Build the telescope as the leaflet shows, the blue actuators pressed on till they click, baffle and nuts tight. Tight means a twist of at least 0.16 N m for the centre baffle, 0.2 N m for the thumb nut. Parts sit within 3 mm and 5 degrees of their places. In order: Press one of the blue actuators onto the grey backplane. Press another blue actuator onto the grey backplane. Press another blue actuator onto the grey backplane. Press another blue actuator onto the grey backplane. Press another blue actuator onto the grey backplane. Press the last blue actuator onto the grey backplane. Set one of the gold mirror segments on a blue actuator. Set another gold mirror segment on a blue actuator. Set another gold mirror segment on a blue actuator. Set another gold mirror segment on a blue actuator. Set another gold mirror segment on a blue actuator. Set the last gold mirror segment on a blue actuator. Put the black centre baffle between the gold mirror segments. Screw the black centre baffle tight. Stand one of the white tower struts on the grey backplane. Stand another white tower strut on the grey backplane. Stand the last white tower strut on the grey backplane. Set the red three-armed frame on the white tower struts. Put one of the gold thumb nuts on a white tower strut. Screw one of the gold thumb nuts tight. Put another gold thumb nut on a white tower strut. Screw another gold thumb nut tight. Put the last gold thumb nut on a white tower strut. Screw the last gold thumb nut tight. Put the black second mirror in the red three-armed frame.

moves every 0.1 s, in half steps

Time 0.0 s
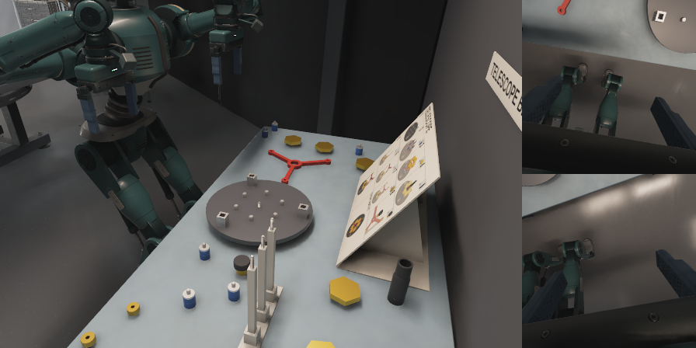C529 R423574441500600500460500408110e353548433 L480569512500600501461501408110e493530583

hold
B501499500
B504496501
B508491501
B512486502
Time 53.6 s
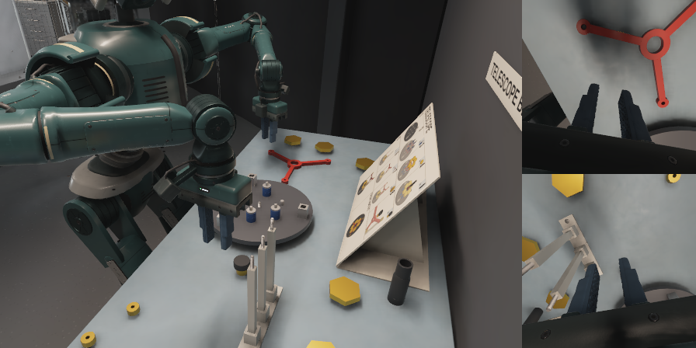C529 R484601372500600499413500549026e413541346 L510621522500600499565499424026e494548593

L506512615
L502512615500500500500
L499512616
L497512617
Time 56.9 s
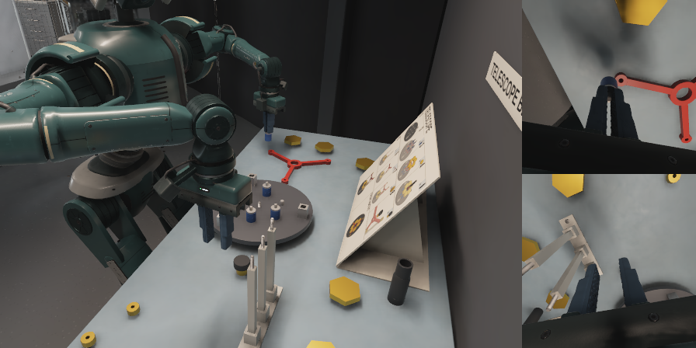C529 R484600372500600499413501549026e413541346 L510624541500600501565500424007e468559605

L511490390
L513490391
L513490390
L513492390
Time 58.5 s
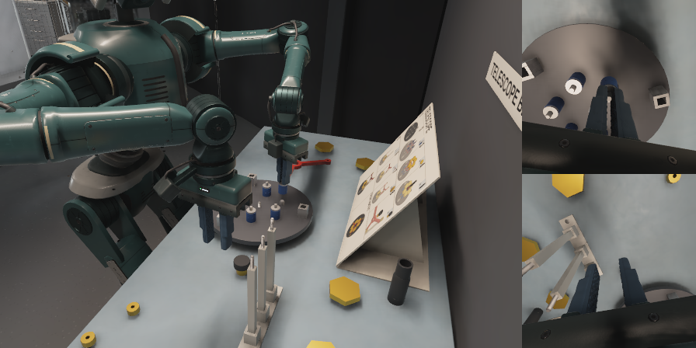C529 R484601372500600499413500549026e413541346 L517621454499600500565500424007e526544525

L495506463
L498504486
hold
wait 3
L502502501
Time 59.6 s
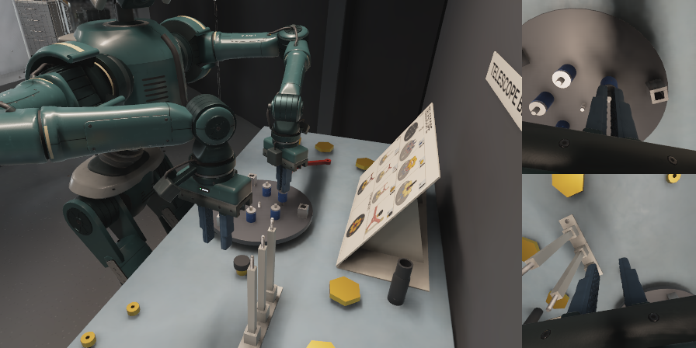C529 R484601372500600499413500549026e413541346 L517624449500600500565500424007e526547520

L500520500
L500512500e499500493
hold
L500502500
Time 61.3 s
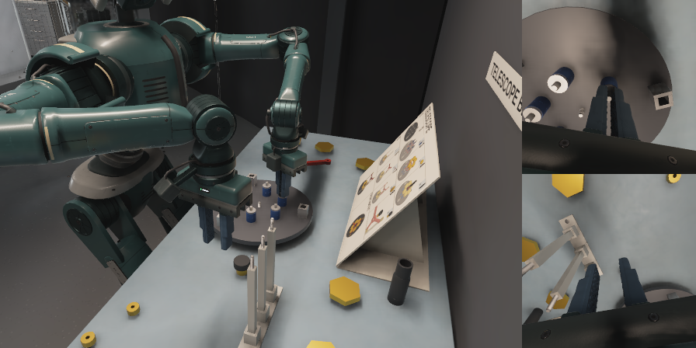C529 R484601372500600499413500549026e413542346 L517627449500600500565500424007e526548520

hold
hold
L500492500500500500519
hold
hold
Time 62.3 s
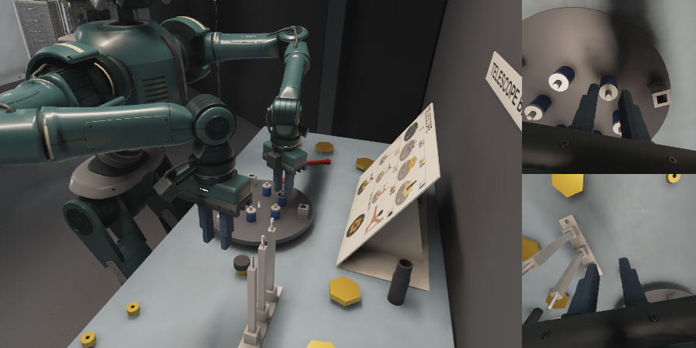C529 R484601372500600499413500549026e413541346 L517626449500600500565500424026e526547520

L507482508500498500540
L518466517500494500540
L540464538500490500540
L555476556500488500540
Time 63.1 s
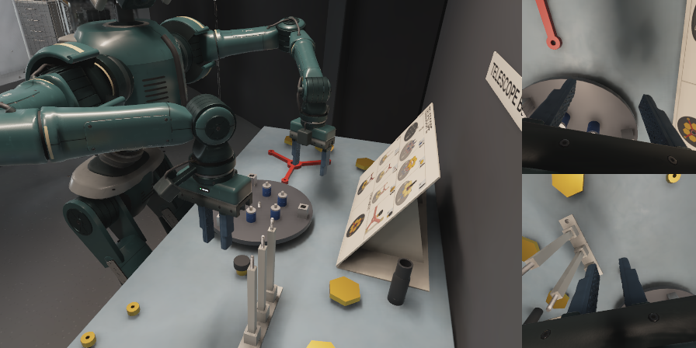C529 R484600372500600499413500549026e413542346 L538620471500600500576499435078e526544541

L571504581502484501500e488500559
L568506582502484501500
L569508585500484500500
L570510583500486500500
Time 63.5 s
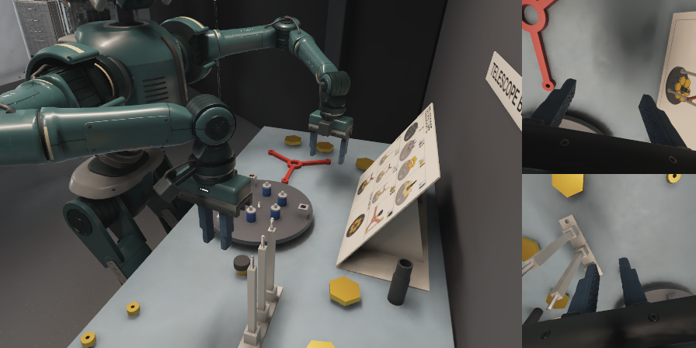C529 R484601372500600499413500549026e413542346 L551621486500600500582500443078e523545553

L570512578500486500500
L574514578500484500500
L578518574500484500500
L582522566500484500500
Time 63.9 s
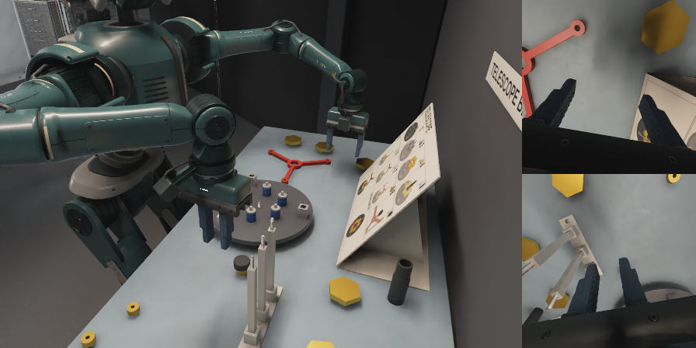C529 R484600372500600499413501549026e413542346 L568624505499600500589501454078e521548559

L587526555501484498500
L588528547501486498500
L580526537499488497500
L563520525499490497500
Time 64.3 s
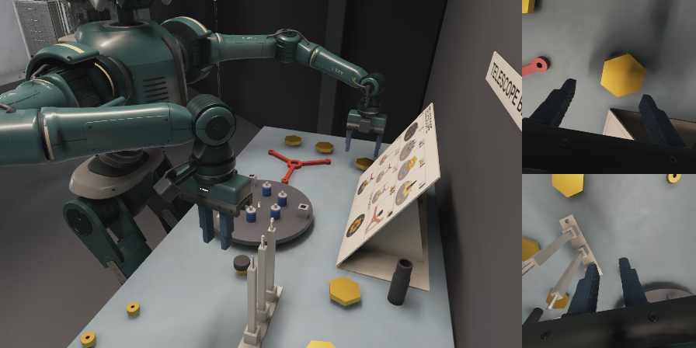C529 R484601372500600499413501549026e413542346 L584629513499600500593501462078e523554553

L536510512501494498500
hold
hold
hold
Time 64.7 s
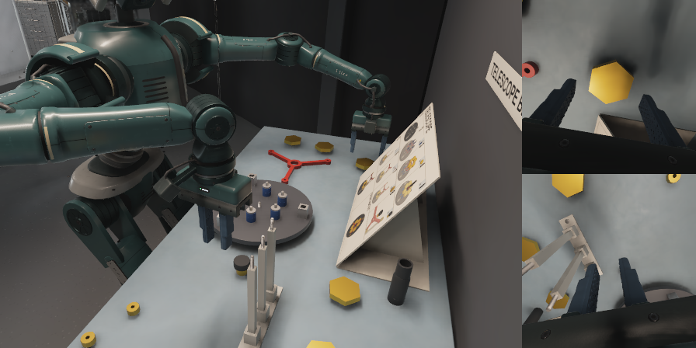C529 R484601372500600499413501549026e413542346 L588631515500600500594500465078e524556549

L503524499500498500500
L503546497
L502556496
L503546497
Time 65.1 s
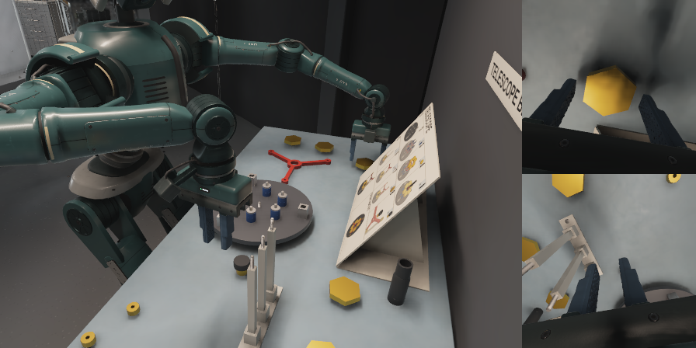C529 R484601372500600499413500549026e413542346 L589638515500600500594500465078e525560546

L501528498
L500510500
hold
L499500502498498499460
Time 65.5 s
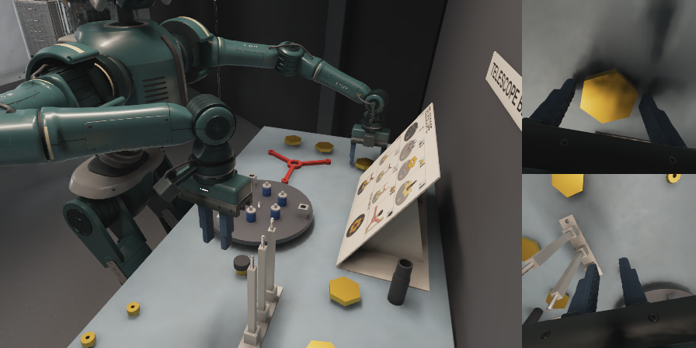C529 R484601372500600499413500549026e413542346 L589642515500600500594500465078e525562545

L500500500498498499460
L500500500500500500460
L500500500500502500460
L500500500500500500490
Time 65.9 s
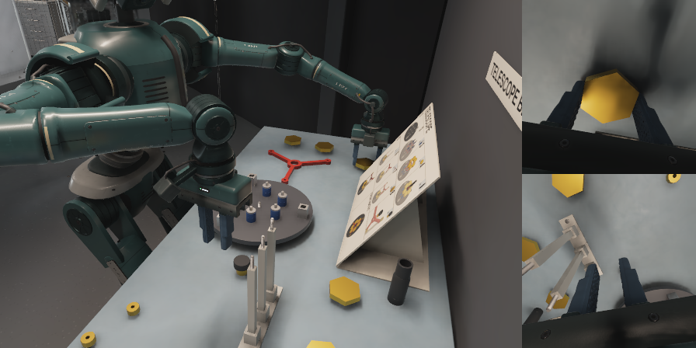C529 R484601372500600499413500549026e413542346 L589642515500600500594500465057e525562545

L500500500500500500490
L500500500502500501490
Le501492494
L500500500500500500500
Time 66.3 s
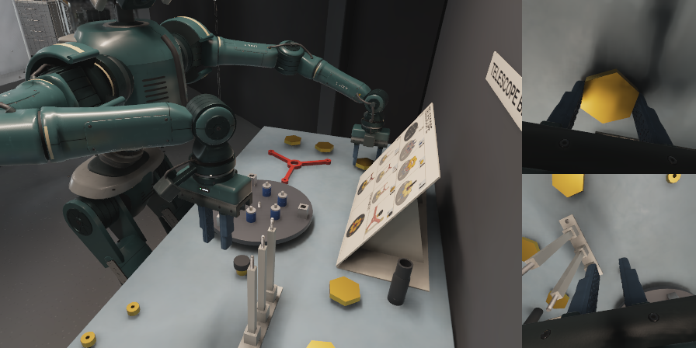C529 R484600372500600499413500549026e413542346 L589642515500600500594500466057e525562545

hold
hold
hold
hold
L491476496500498500500
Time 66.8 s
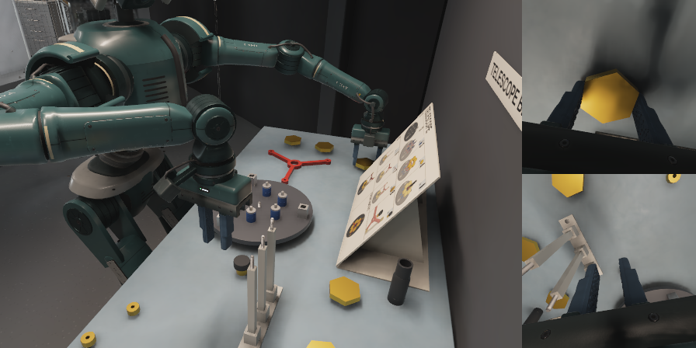C529 R484601372500600499413500549026e413541346 L589642515500600500594500466057e525561545

L476450489500494500500
L451438477500488500500
L427442462500486500500
L414452447502484501500
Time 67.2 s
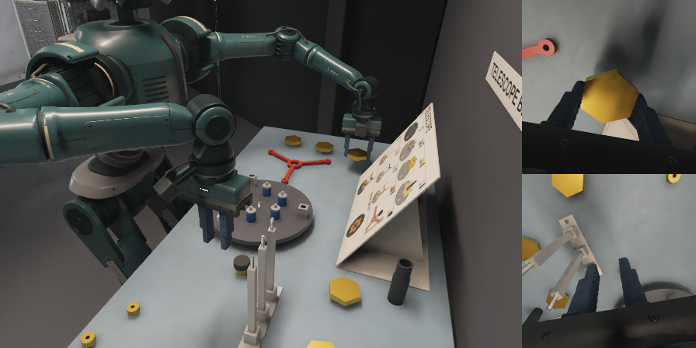C529 R484601372500600499413500549026e413541346 L577629509501600500596499474057e523552554

L412458437501482503500
L413464431499482502500
L414468428499484502500
L416472424499484502500
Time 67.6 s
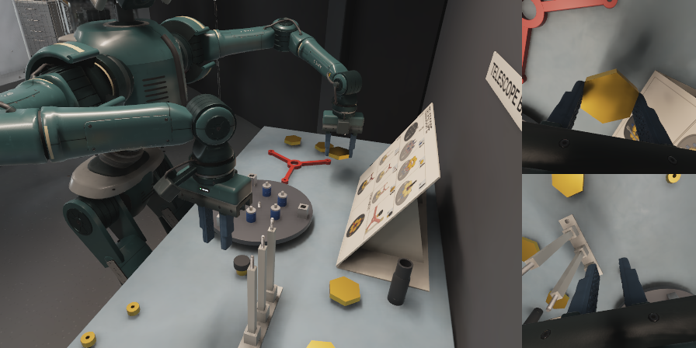C529 R484600372500600499413500549026e413541346 L559622494500600500599500486057e522546556

L418474420500484500500e509474467
L421476417500482500500
L420480415502482501500
L421484413501482503500
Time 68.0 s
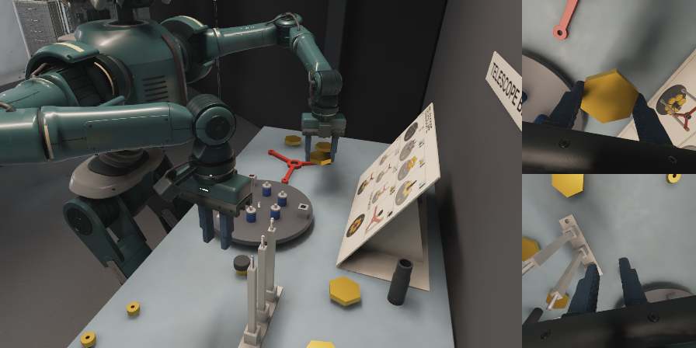C529 R484601372500600499413500549026e413541346 L542617477500600501600500499057e524542548

L425486415500484500500
L424492412498484499500
L424498412498484499500e505490418
L426510417499482502500
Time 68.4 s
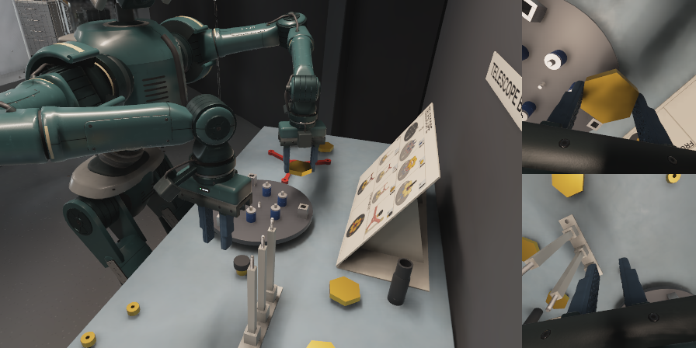C529 R484601372500600499413500549026e413541346 L526616458501600500599499510057e526540532

L434518428500484500500
L453518450500488500500
L470516471
L487508490
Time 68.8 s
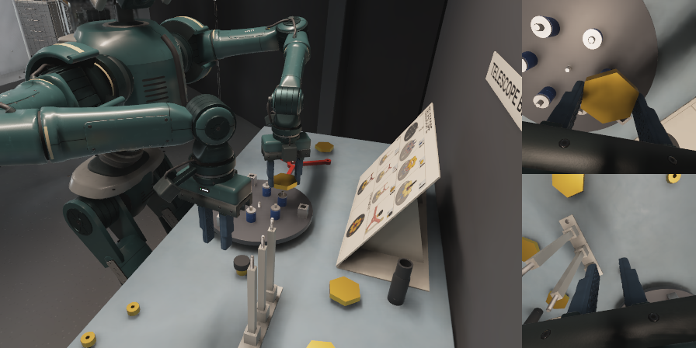C529 R484601372500600499413500549026e413541346 L517620449500600500598500518057e525541520

hold
hold
hold
L500500500500498500500
hold
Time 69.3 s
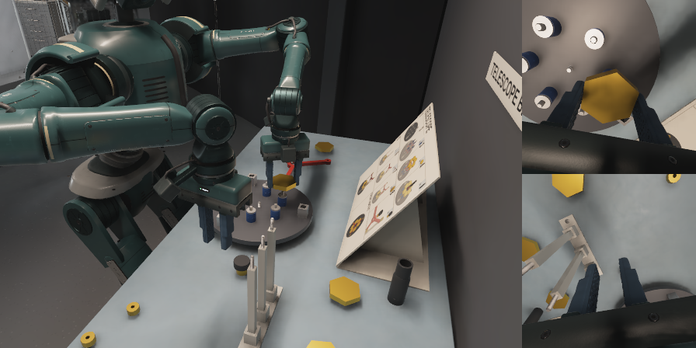C529 R484601372500600499413500549026e413541346 L517620449500600500598500518057e525541520

L502502501
L501508503
L501514503
L500520500
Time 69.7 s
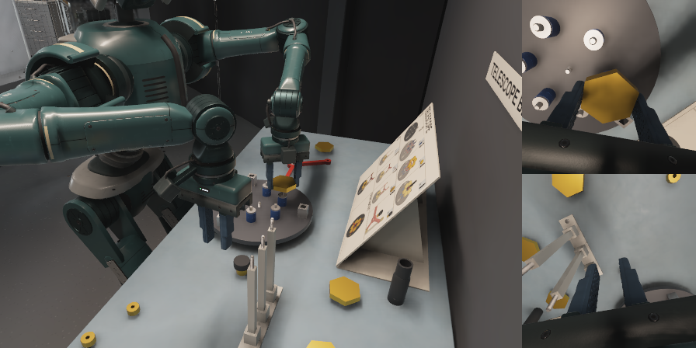C529 R484601372500600499413500549026e413541346 L517621449500600500598500518057e525542520

L501524498
L500524500
L500514500
hold
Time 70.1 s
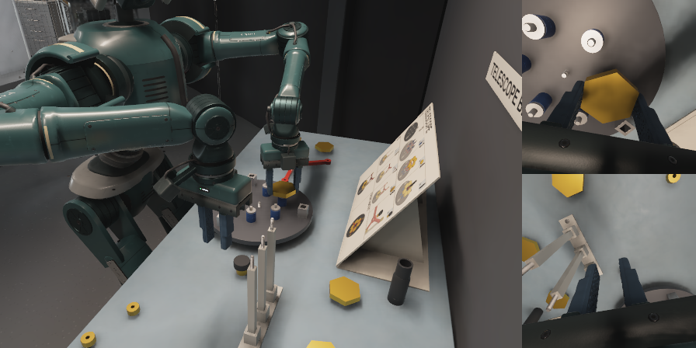C529 R484600372500600499413501549026e413541346 L517625449500600500598500518057e526544519

hold
L500506500500500500512
hold
hold
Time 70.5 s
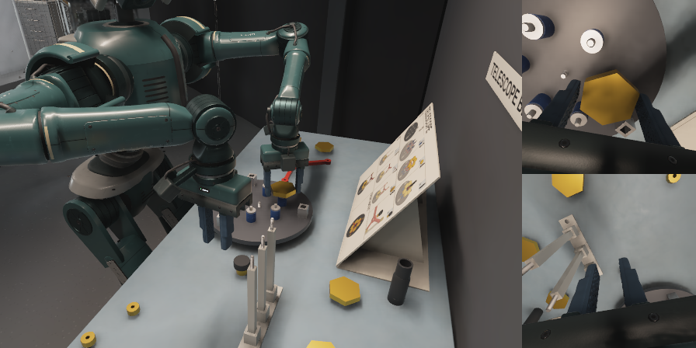C529 R484601372500600499413500549026e413542346 L517626449500600500598500518069e526545519

hold
hold
hold
L500476504500498500500
L500454513500496500509
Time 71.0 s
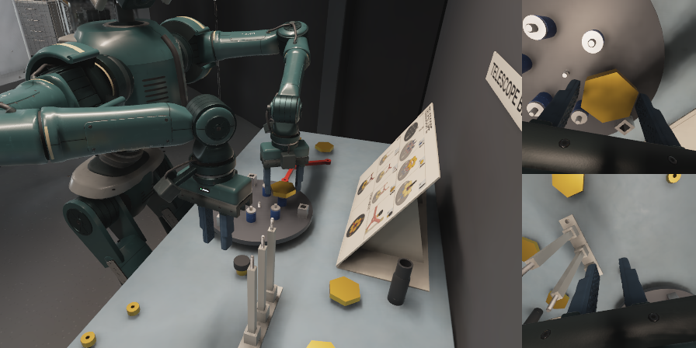C529 R484601372500600499413500549026e413541346 L517623450500600500598500519071e526544519

L506452540500492500500
L508468568500488500500
L512484594500484500500e497478593
L512494607500484500500e490484603
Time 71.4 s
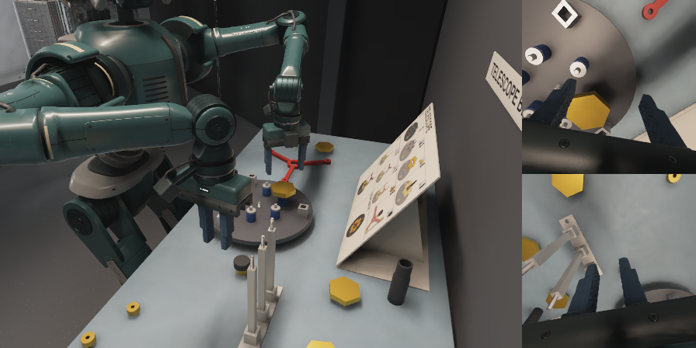C529 R484600372500600499413500549026e413541346 L519617465501600499596500528078e525539533

L514502612502482501500
L514510612501482503500
L516516613500482500500
L516518613500482500500
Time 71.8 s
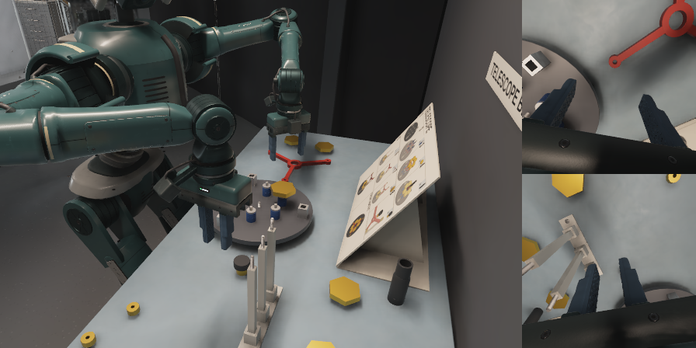C529 R484601372500600499413500549026e413542346 L522619489500600499591500541078e521539557

L517520611502482501500e453514602
L516520609502484501500e447514592
L516522609500484500500
L515522610500482500500
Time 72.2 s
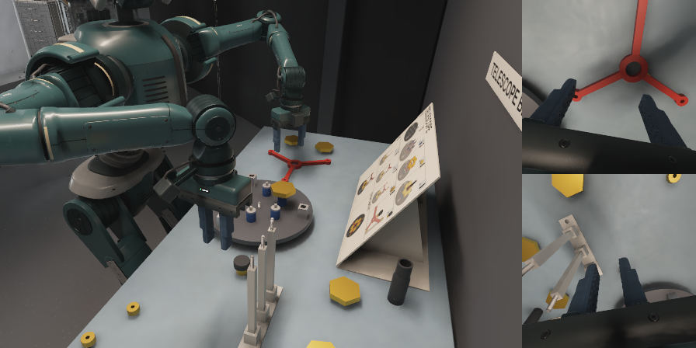C529 R484601372500600500413500549026e413541346 L526624512500600499586500552078e509543578

L518522610502482501500
L518520610502482501500
L517520611502482501500
L516518613500482500500
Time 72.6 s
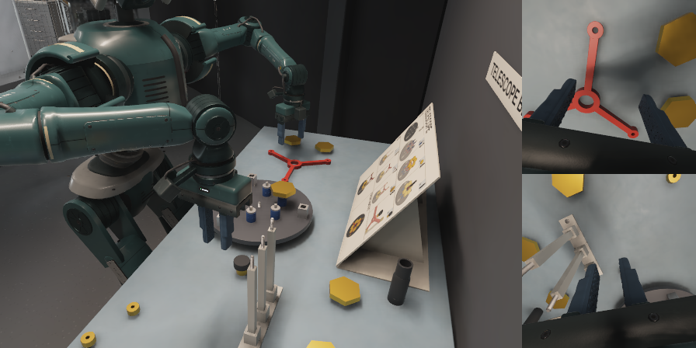C529 R484601372500600499413500549026e413541346 L529628535500600499578501562078e493550594

L517516611500482500500
L515514606500482500500
L515512593503484499500
L511510576503488499500
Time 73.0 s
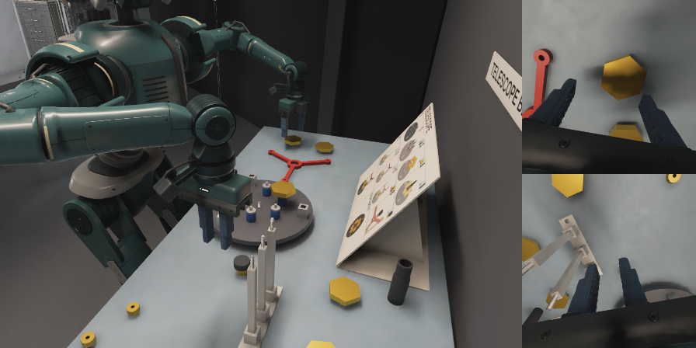C529 R484600372500600499413500549026e413541346 L533631556500600500570500572078e478555602

L507506543500494500500
hold
hold
hold
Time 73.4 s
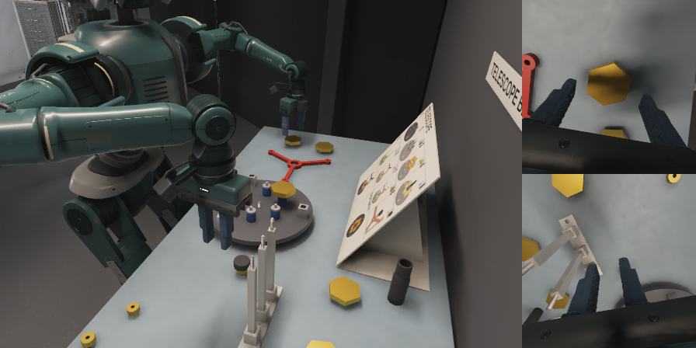C529 R484601372500600499413500549026e413541346 L533631560500600499569500573078e475556603

hold
L501520498
L503542497500498500500
L503552499
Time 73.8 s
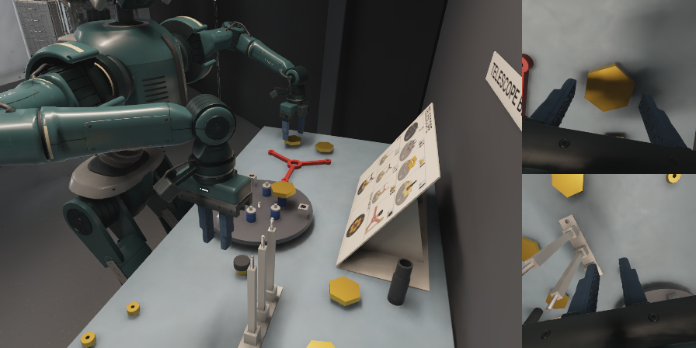C529 R484601372500600499413500549026e413541346 L533635560500600499568501573078e477555602

L500544500
L500526500
hold
hold
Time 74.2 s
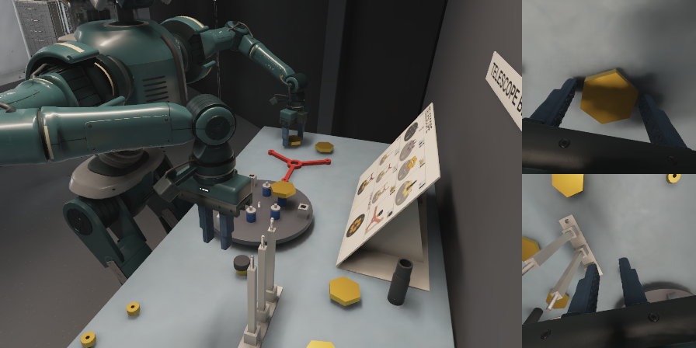C529 R484601372500600499413500549026e413541346 L533641560500600499568501573078e479555601

L500500500501500498460
L500500500500500500460
L498500499500500500460
L500500500500500500460
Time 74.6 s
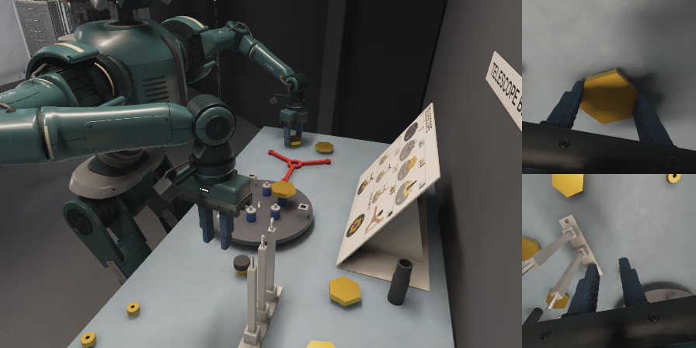C529 R484601372500600499413500549026e413541346 L533641560500600500568500573058e479555601

L500500500500500500490
L500500500500500500490
L500500500500500500490
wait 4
L498480490500498500500
L495460478500496500500
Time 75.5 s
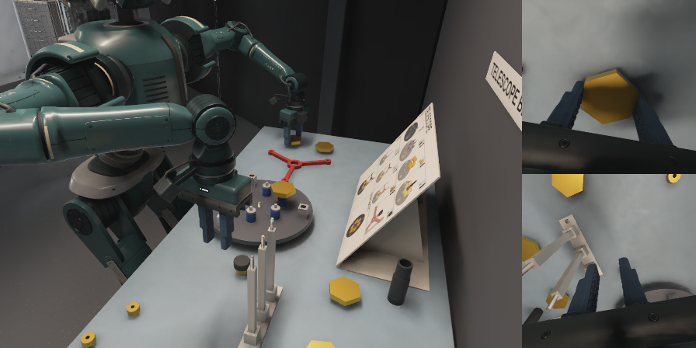C529 R484601372500600499413500549026e413541346 L533641560500600500568500573057e479555602

L490454451500494500500
L483460426502490501500
L477466406502488501500
L474472398500488500500
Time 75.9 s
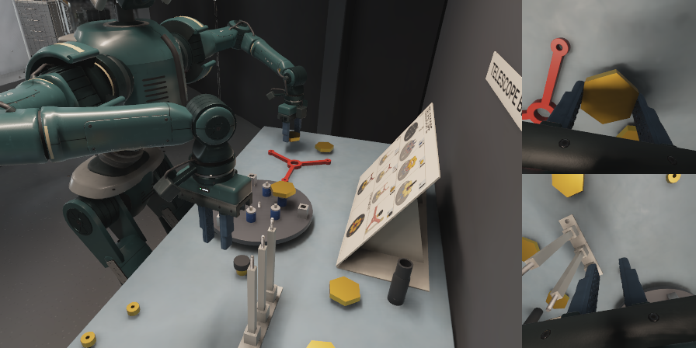C529 R484601372500600499413500549026e413541346 L530631545500600500563500578057e484554599

L473476397500488500500
L470478398500488500500
L470478398500488500500
L471480396499488502500e576482436
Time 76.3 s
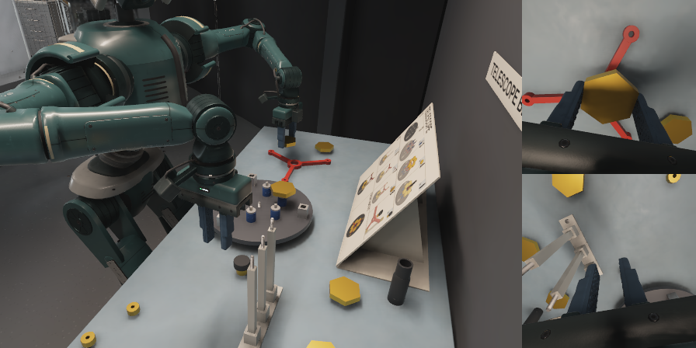C529 R484601372500600499413500549026e413541346 L524627524501600501556499583057e498551591

L468480397499488502500e576478427
L469480400498488499500e569478422
L468480397498488499500
L468480397500488500500
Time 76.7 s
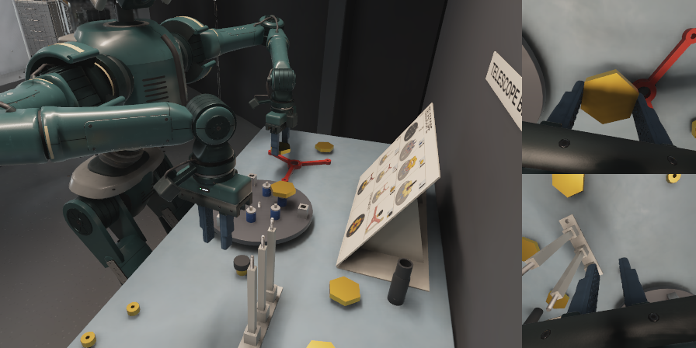C529 R484600372500600499413501549026e413541346 L517623502500600500548500588057e513547574

L468482397500488500500
L467482399498488499500
L470486398498488499500e539488392
L473490397500488500500e531490389
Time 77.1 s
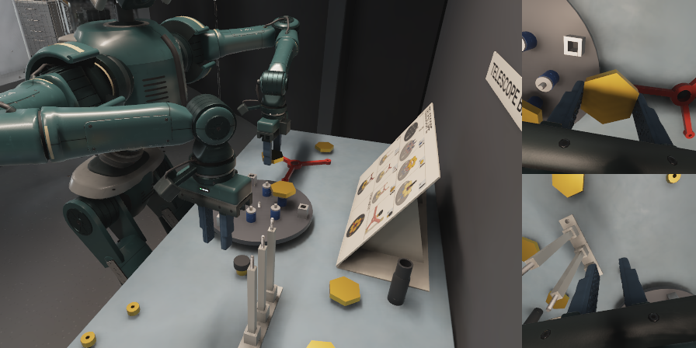C529 R484600372500600499413501549026e413541346 L510619481500600500540500591057e523544552

L480496400500490500500e522500391
L486504412500492500500e513508409
L494506438497492501500e504504434
L497508463e502504468
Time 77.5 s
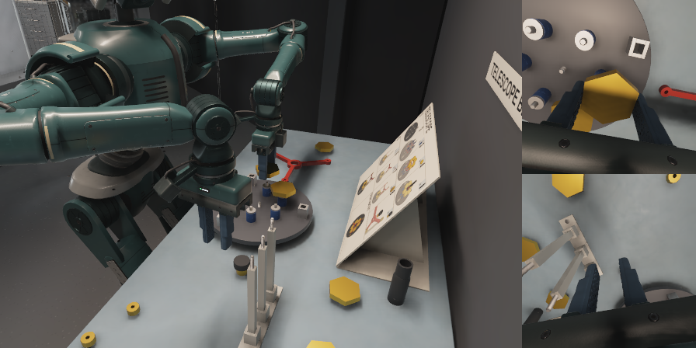C529 R484601372500600499413500549026e413541346 L507619462500600501534499594057e526545532

L500504485498498499500
hold
hold
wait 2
L502502501
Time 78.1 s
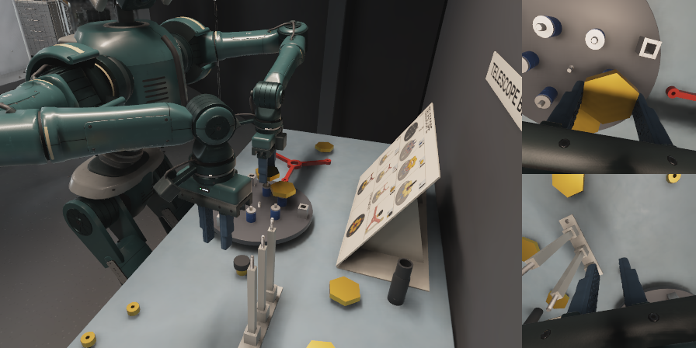C529 R484600372500600499413501549026e413542346 L507620460500600500533500594057e526545530

L501506503
L501514503
L499522502
L500524500
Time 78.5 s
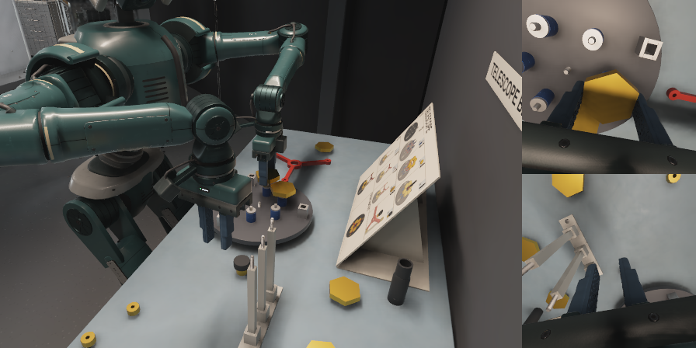C529 R484601372500600499413500549026e413542346 L507623461500600500533500594057e527547530

L501522498
L501524498
hold
hold
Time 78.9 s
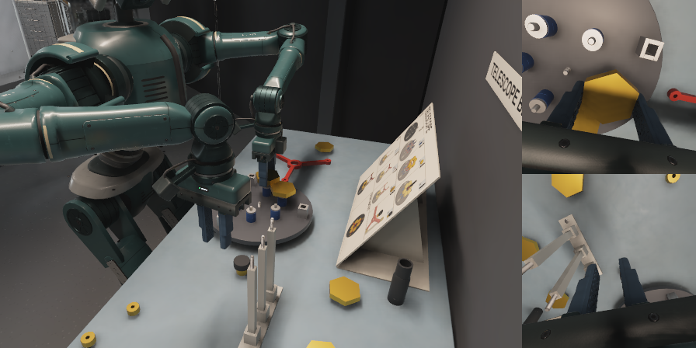C529 R484600373500600499413501549026e413542346 L507623461500600500533500594057e527547530

hold
L500512500
L502488501
L502470501
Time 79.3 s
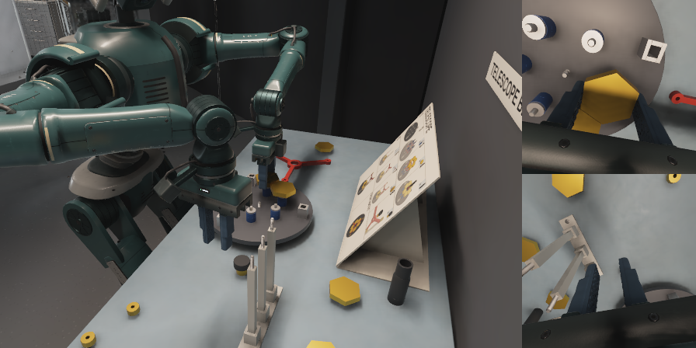C529 R484601372500600499413500549026e413542346 L507624461500600500533500594057e527548530

L502470501
L500482500
hold
hold
